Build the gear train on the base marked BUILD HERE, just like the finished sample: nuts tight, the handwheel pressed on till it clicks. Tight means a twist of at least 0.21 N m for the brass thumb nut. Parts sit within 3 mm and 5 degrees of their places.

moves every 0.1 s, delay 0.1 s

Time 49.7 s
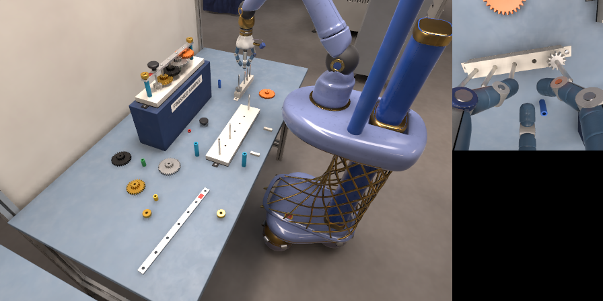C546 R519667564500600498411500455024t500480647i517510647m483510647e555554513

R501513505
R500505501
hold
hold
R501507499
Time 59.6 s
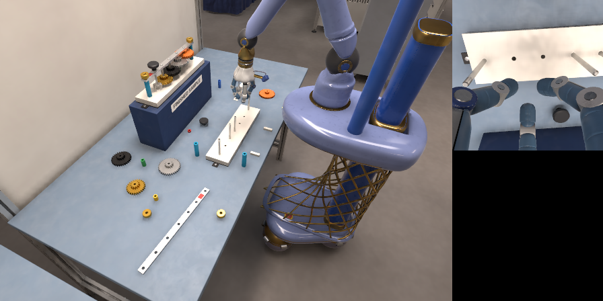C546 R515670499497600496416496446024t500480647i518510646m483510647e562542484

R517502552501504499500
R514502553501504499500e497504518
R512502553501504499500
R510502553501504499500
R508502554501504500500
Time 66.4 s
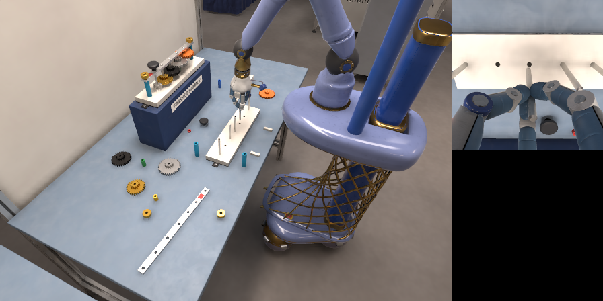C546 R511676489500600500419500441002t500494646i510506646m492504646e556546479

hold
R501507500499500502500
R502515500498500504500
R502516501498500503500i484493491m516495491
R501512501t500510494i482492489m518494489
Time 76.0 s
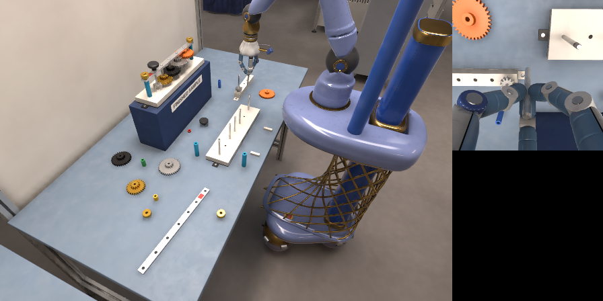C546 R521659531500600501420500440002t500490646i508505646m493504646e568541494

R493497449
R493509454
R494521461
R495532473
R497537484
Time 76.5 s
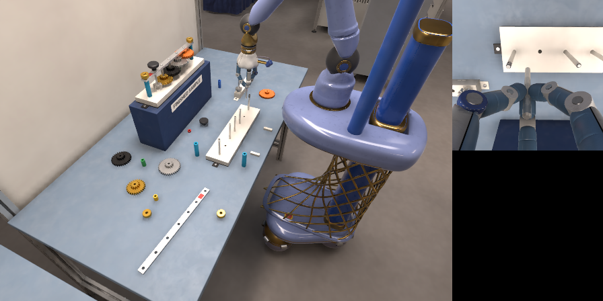C546 R517661505500600500420501440002t500490646i508505646m493504646e569539485

R499532493
R500522498i484488488m516490489
R501510500
hold
hold
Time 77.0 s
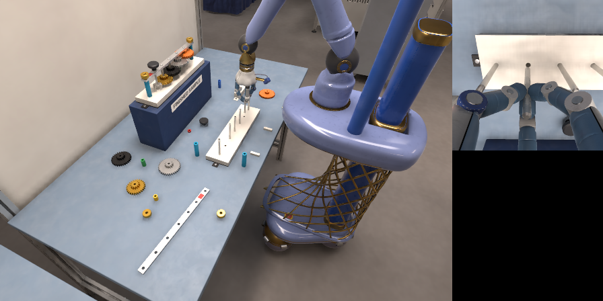C546 R517676501501600500420500441002t500490646i508505646m493504646e558545486

hold
R499508499
R498516499
R499516500
R500511501
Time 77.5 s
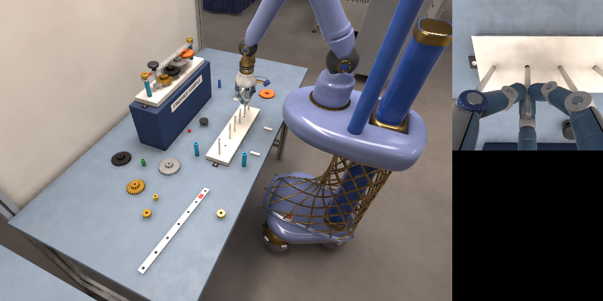C546 R516679500500600500420500440002t500490646i508505646m493504646e555547487

R501505500
hold
R500500500
hold
R500501500
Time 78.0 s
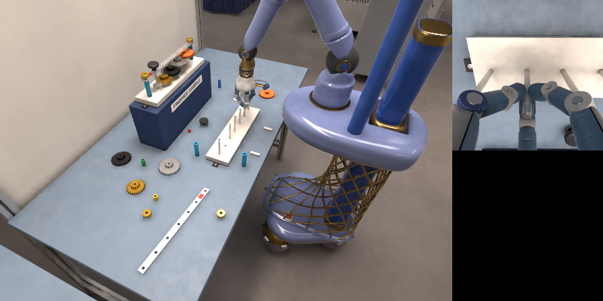C546 R516682501500600500420500440002t500490646i508505646m493504646e553548487

R500504500
R500508500
R500508500
R500506500
R500504500
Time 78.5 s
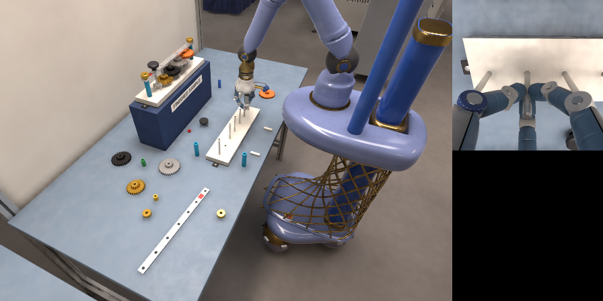C546 R516685501500600500420500440002t500490646i508505646m493504646e551550488

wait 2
R500500500t500511494i488490492m512492492
Rt500504499i496497498m504497498
Rt500499500i500501500m499500500
Rt500499500i501501500m499501500
R500500500t500498499i501501499m499501499
Rt500498499i502501499m498501499
Rt500494500i505503500m494504500
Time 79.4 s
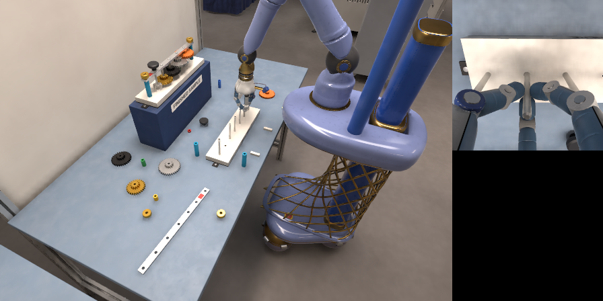C546 R516686501500600500420500440007t500487646i510506646m491505646e550550488

Rt500489501i510506501m489507501
R500499500t500491501m490506501e500499495
R500492500
R500483500
R500474500i502501500
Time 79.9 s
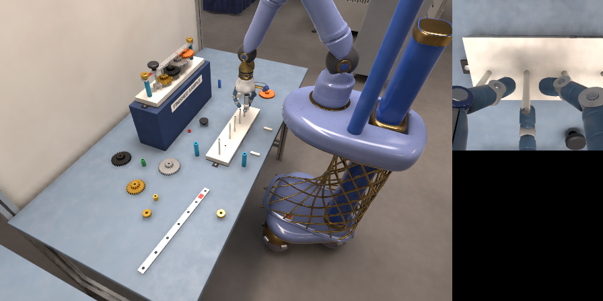C546 R516683501500600500420500440030t500477647i519512647m480511647e551550487

R499468499i501500500
R493474493
R485484484
R475494474
R469500466
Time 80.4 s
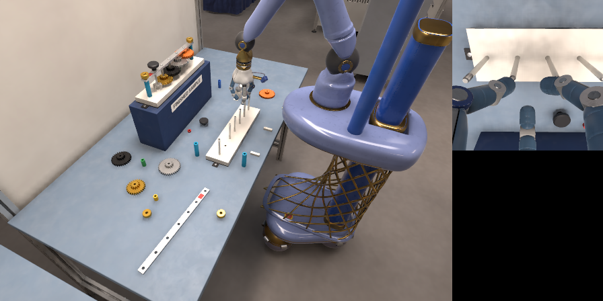C546 R512671496500600500420500441031t500476647i521512647m480512647e560544483

R466505462
R466508461
R466509461
R466509462
R466509462
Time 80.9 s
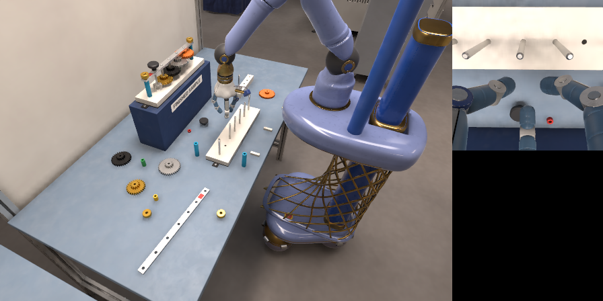C546 R494674475501600500420501440031t500476647i521512647m480512647e549551474

R466509462
R466509462
R466510463e481525478
R467509464
R469508467
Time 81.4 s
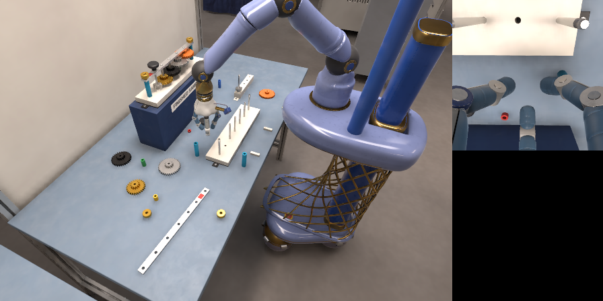C546 R475680454501600500420501441031t500476647i521512647m480512647e537563462

R476506475
R484504483
R492502491
hold
hold
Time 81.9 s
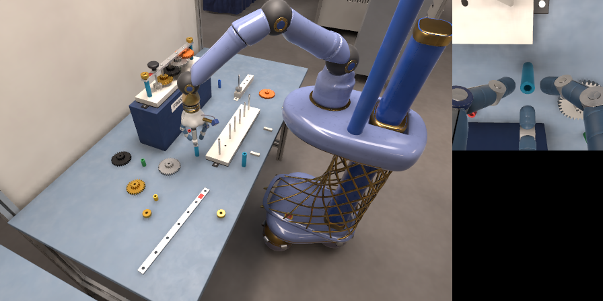C546 R466682443501600500420501440031t500476647i521512647m480512647e531574456

hold
R500506501
R500513501
R500519500
R500521500
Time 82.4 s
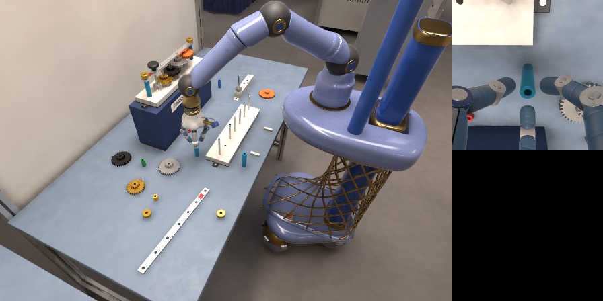C546 R466686444500600500420500440031t500476647i521512647m480512647e531575456

R500517500499501501500
R500511501
R500505501
hold
hold
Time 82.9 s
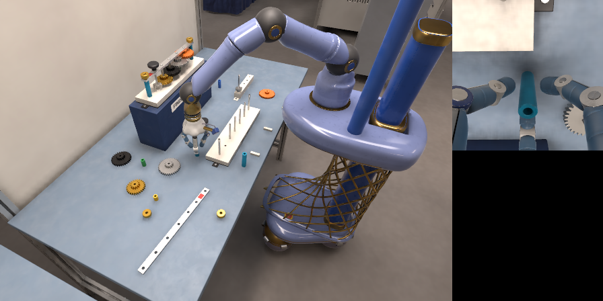C546 R466693444500600499419499441031t500476647i521512647m480512647e528579456

hold
Rt500505500i496498500m504498500
hold
Rt500505500i496497500m505498500
Rt500505500i495497500m505497500
Rt500505500m504497500
Rt500505500i495498500m505497500
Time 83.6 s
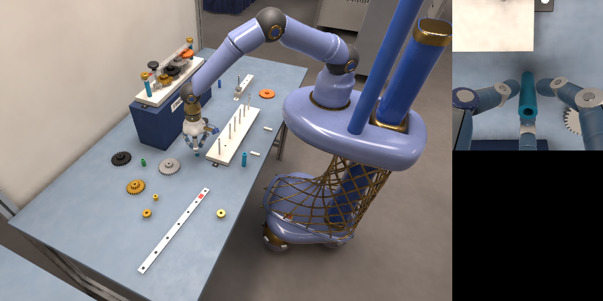C546 R466693444500600499419499441020t500483647i516509647m484509647e528579456

Ri495497500m503498500
Rt500503498i496498498m504497498
Rt500508496i490494494m510494494
Rt500512493i486492490m515491490
Rt500510495i489493493m512493493
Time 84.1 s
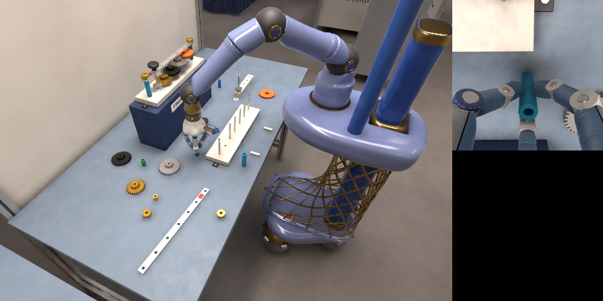C546 R466693444500600499419499441013t500486647i513507647m487507647e528579456

Rm511494494
Rt500509496
hold
hold
R500492500
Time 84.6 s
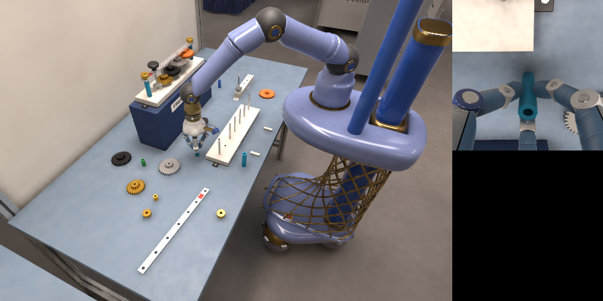C546 R466693444500600499419499441013t500486646i513507646m487507646e528579456

R501483500
R506470499
R511461498
R519456496m512493493
R526456495t500511494i487492492m514492492
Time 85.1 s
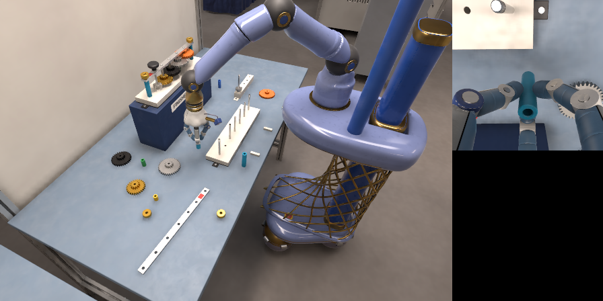C546 R469679443499600499419499441013t500486646i513507646m487507646e533571457

R531458494t500512494i485491492m515491491
R534462493t500513494i485491491m516491491
R532470494
R527480495
R518494496
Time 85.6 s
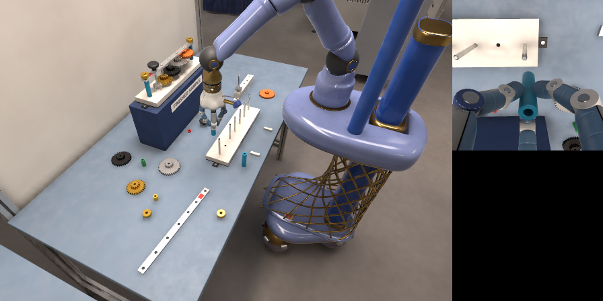C546 R486659440499600499419498441012t500487646i513507646m488507646e550553459

R510504497
R504505499
R501502500500499499500
hold
hold
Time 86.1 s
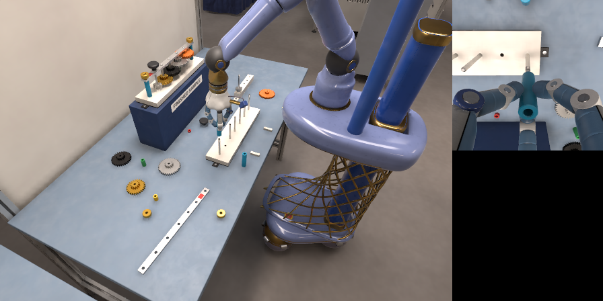C546 R490660439500600499420499441012t500487646i513507646m488507646e553550459

R500508500501500499500
R500516500e493508491
R499516500501500499500e493508492
R500511500
R501506501
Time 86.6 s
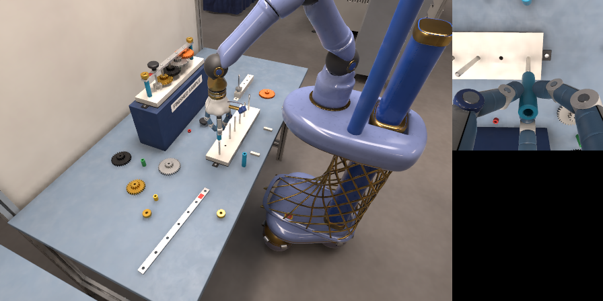C546 R490666439502600500420501440012t500487646i513507646m488507646e551553456

hold
hold
hold
R500507500
R499516500
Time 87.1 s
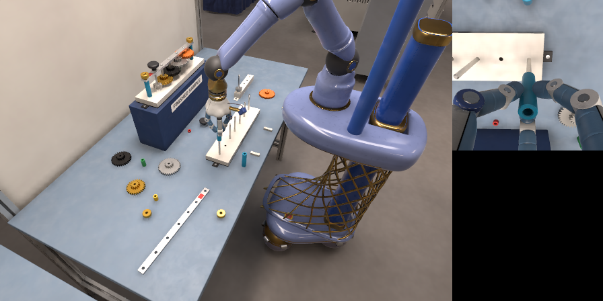C546 R490667439501600500420501441012t500487646i513507646m488507646e550554456

R499525500
R500530501
R501531500
R500529500
R500522500
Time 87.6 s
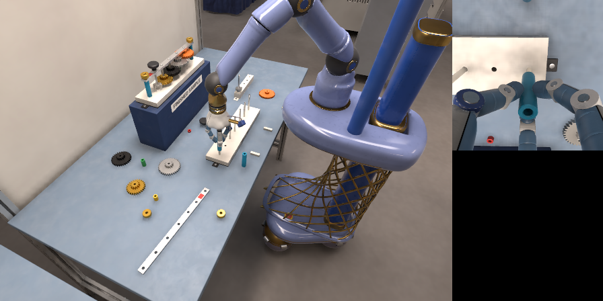C546 R490682439502600501420502441012t500487646i513507646m488507646e544560454

R500513500
R501506500
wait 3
R500499500t500506497i492495496m508495496
Rt500501500i499500500m501500500
Rt500499500i501500500m499500500
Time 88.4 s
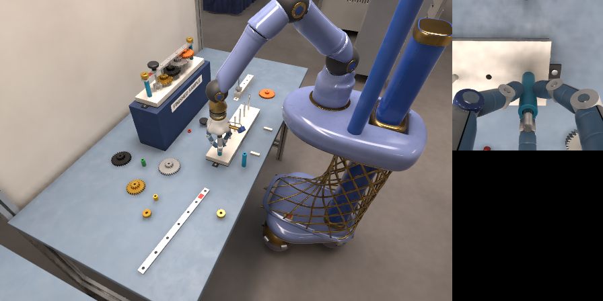C546 R490687439501600500420501441014t500485647i514508647m487508647e541563453

Rt500499500i501501500m499501500
Rt500498499i502501499m499501499
Rt500497499i502501499m498501499
Rt500492500i507504500m493504500
Ri505503500
R500498500
R500490500i501501500m498501500
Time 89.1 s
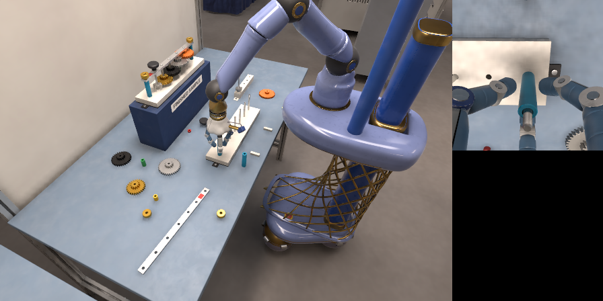C546 R490687439501600500420501441030t500477647i520511646m480511647e541563453

R500481500
R500470500
R501464499
R508470496
R517483492
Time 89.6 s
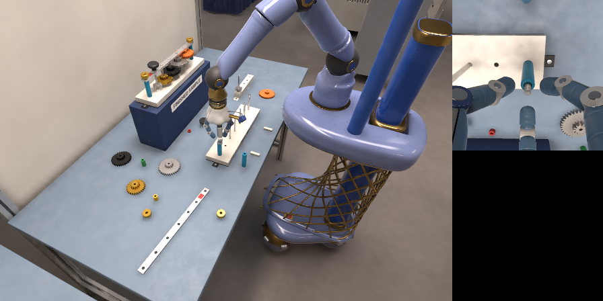C546 R490673439501600500420501440031t500476647i520512646m479512647e546557455

R530498487500500500500
R540510484
R543518483499500500500
R539522484
R527521490500500500500
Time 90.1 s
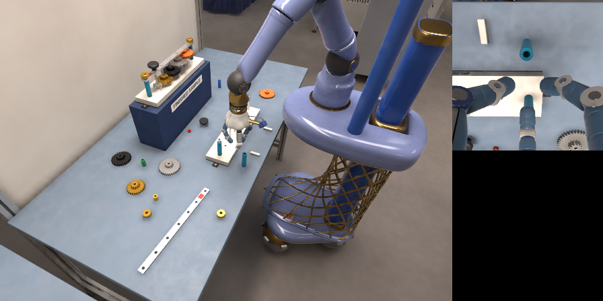C546 R508676432500600499420500440031t500476647i520512646m479512647e555551453

R514517495
R505510499
hold
R500500500
hold
hold
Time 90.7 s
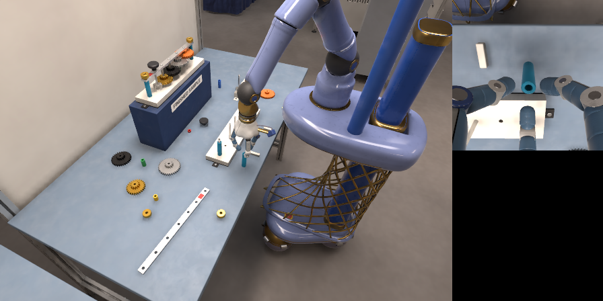C546 R514682430500600500420500441031t500476647i520512646m479512647e555553449

hold
R500506500
R500513500
R499518500
R499520500
R499517500
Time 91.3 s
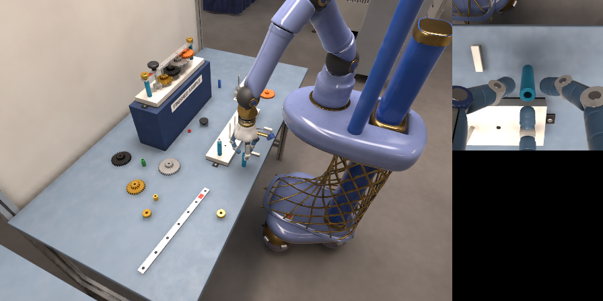C546 R514687430501600500420500441031t500476647i520512646m479512647e552556448

R500511500
R500505500
hold
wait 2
Rt500505500i497498501m504498500
hold
